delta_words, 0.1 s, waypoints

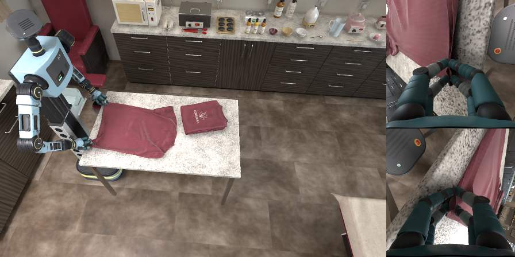R -764 1512 886, 50 70 51, 54 -71 45, 0, tips 18 -1 130, 19 12 133, -19 8 132, -19 -7 134. L -733 1511 1277, 60 74 -31, -78 62 -2, 0, tips 18 2 130, 19 -9 132, -19 -9 133, -19 6 132. Base. Camera 1540, 1 83 56, 100 -1 0

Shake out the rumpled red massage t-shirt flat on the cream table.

R left 4 down 2 tipaway 0t500522486i500461475m500465476r500538473 L left 6 down 4 tipaway 0t500478486i500535475m500537474r500467476 B501500500
